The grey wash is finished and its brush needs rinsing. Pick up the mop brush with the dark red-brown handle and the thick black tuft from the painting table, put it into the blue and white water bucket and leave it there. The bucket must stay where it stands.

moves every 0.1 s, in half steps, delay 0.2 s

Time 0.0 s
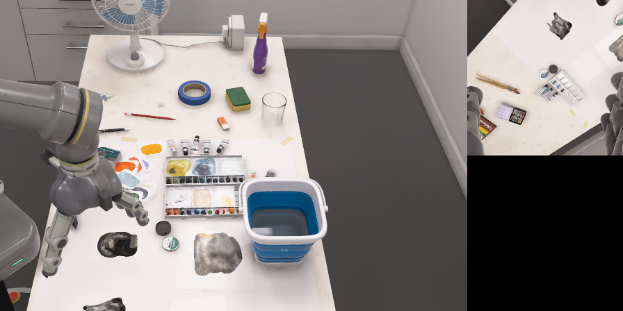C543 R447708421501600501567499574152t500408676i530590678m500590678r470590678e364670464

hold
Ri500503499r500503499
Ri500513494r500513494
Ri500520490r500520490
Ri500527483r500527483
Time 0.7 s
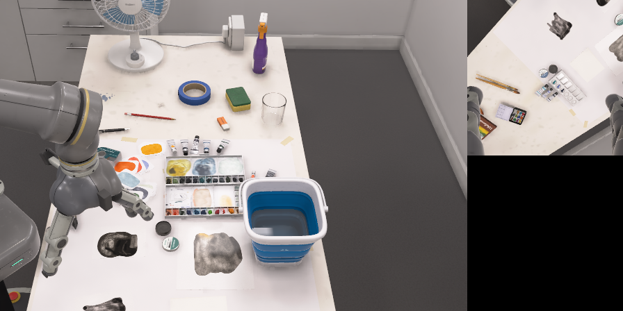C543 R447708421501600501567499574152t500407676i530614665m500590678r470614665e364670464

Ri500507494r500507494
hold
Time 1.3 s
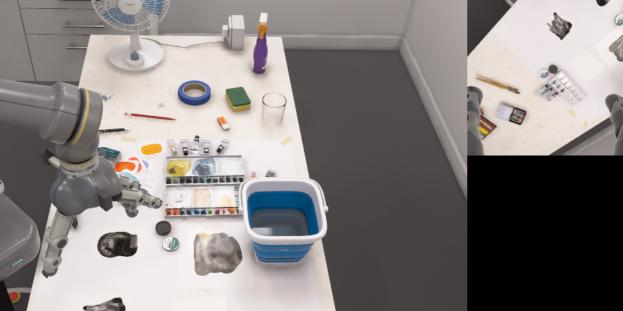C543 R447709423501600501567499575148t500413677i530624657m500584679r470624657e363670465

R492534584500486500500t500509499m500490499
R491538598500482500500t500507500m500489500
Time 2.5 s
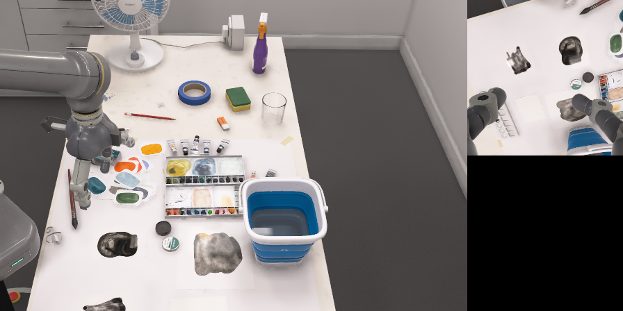C543 R435735484498600500518501598076t500441676i530625657m500539669r470625657e338669480

R467552597502456502500t500510496m500497496
R465550594504454502500t500512490m500498498
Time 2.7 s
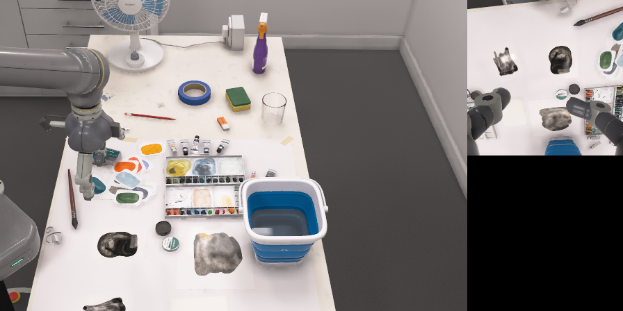C543 R431742497497600499497501600063t500448676i530625657m500534662r470625657e336669481

R460552592504450502500t500512485
R460554592504448502500t500512485
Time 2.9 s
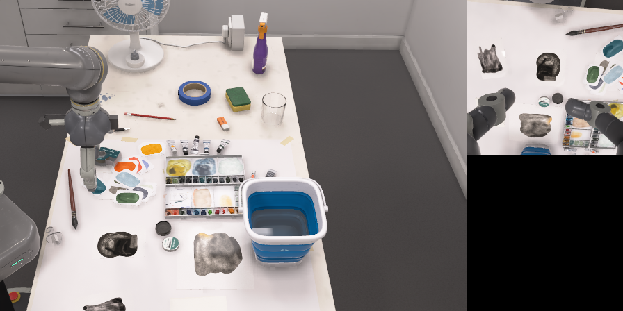C543 R428746506496600499484500599056t500454672i530625657m500533661r470625657e335669481

R460556592504446502500t500507496i500499501m500496499r500499501
R458558590504442502500t500503504i500494505m500489497r500494505
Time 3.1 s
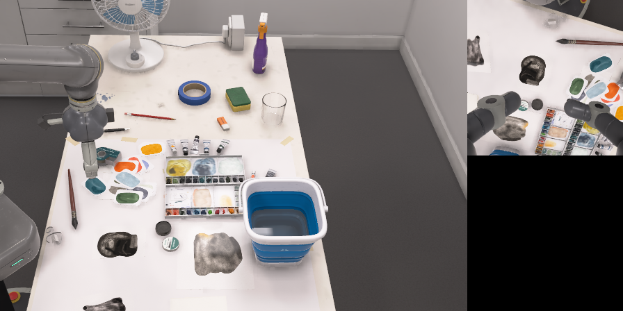C543 R424753516496600499464499593046t500462662i530625657m500532660r470625657e336669480

R452558588504440502500t500497503i500501500m500501500r500501500
R452560586504438502500t500500496m500504501
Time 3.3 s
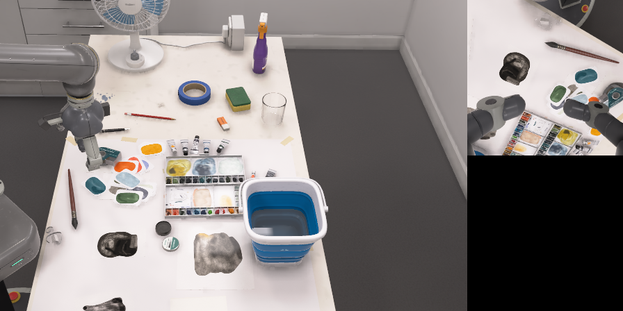C543 R419759526495600499444498583040t500465662i530623658m500528659r470623658e338669480

R454560582506436502500t500501495
R456562580506436502500t500500498i500500501m500497499r500500501
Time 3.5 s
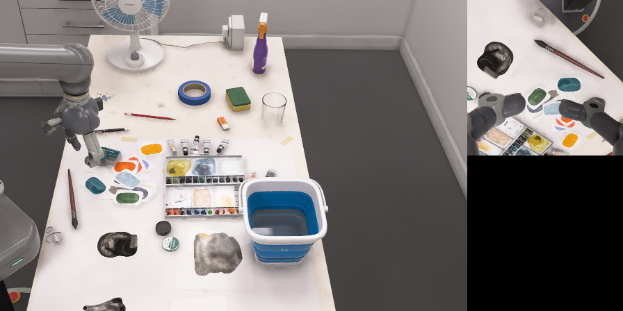C543 R414766536494600498426497567042t500464662i530624658m500529659r470624658e342668480

R454566578506434504500t500503500i500493506m500490497r500493506
R454574574506430504500t500499500i500499500m500499500r500499500
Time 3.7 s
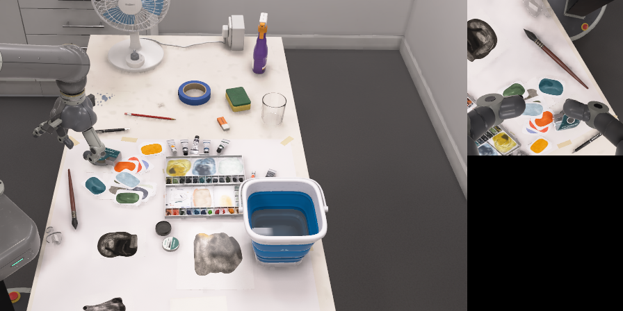C543 R409773545494600498412495547042t500465659i530625657m500531660r470625657e348668481

R459578568508430504500t500501499i500502498m500505502r500502498
R459582560508434504500i500505496r500505496
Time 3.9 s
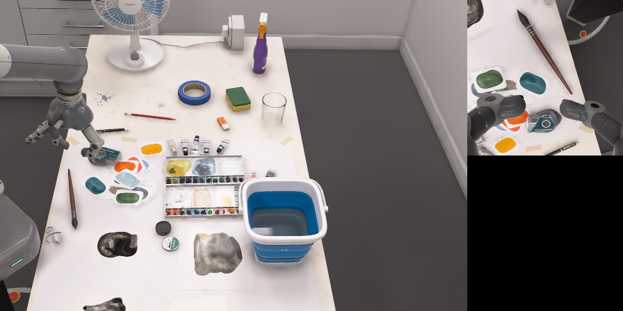C543 R403781554492600497403493522036t500466659i530618662m500525658r470618662e356669483

R459590554508436502500i500505496r500505496
R464588542506452502500i500504496m500501500r500504496
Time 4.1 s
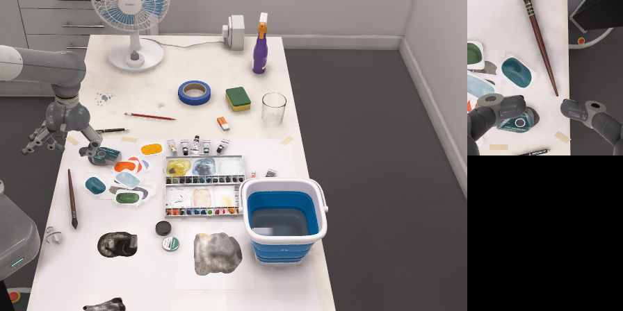C543 R399790560491600497400491496041t500466659i530621661m500530660r470621661e366671487

R475576529504474500500
R485560517504490500500i500503497r500503497
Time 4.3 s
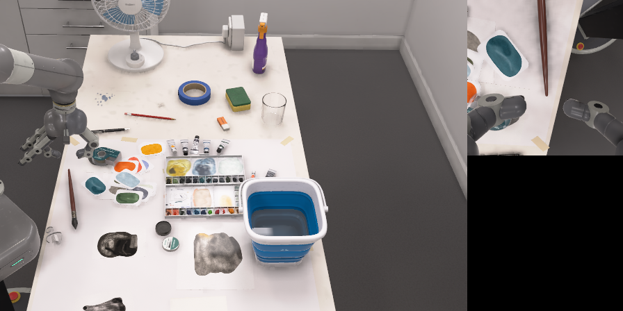C543 R394800566490599496403490477042t500466658i530623659m500531660r470623659e375674491

R494548508
R500530500
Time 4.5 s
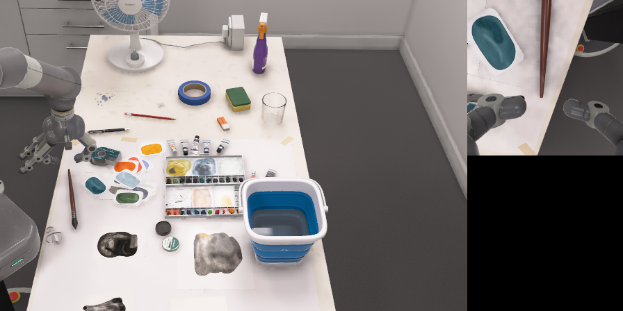C543 R392807568491599497405490472042t500466658i530621660m500531660r470621660e380677495

R500512498i500504496r500504496
hold
